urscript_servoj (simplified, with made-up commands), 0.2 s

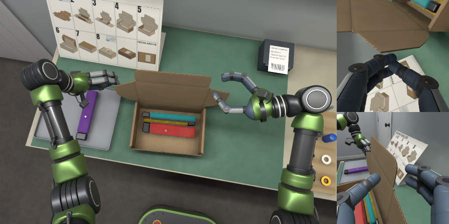R joints -1 34 73 81 -112 14, 674 20 1065, 35 92 -19, 93 -33 14, 40, tips 0 -29 145, 12 28 147, -12 28 147. L joints 30 36 69 26 -104 -86, 674 361 952, 42 -80 -43, -20 38 -90, 0, tips 0 2 144, 12 -3 146, -12 -4 145. Torso joints 604. Base. Camera 391 128 1760, 25 4 -97, 19 -98 1
right: servoj([-0.0201, 0.5890, 1.2801, 1.4204, -1.9484, 0.2416])
right: rq_move(175)
right: set_thumb([0.000, -0.029, 0.145])
right: set_index([0.012, 0.028, 0.147])
right: set_middle([-0.012, 0.028, 0.147])
left: servoj([0.5182, 0.6196, 1.2085, 0.4486, -1.8221, -1.4945])
left: rq_move(255)
left: set_thumb([0.000, 0.002, 0.144])
left: set_index([0.012, -0.003, 0.146])
left: set_middle([-0.012, -0.004, 0.145])
set_torso([0.604])
set_base([0.000, 0.000, 0.0000])

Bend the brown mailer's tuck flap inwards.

right: servoj([-0.0338, 0.5976, 1.2598, 1.4126, -1.9337, 0.2312])
left: set_thumb([0.000, -0.010, 0.137])
left: set_index([0.012, 0.009, 0.140])
left: set_middle([-0.012, 0.004, 0.141])
set_base([0.000, 0.000, 0.0001])
